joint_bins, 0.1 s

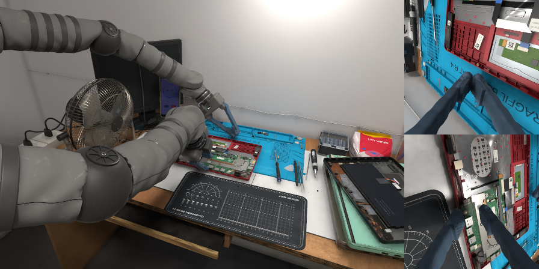R joints 66 -13 -90 50 -132 52 -92, 600 274 47, 31 48 -82, 45 68 57, 25. L joints 81 39 -137 40 -158 -36 8, 754 444 38, 62 -35 -71, -59 39 -71, 0. Camera 441 -439 568, 18 85 -50, 98 -20 1

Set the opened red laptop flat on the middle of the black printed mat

127 128 128 127 128 127 127 51 126 127 129 126 129 127 128 0
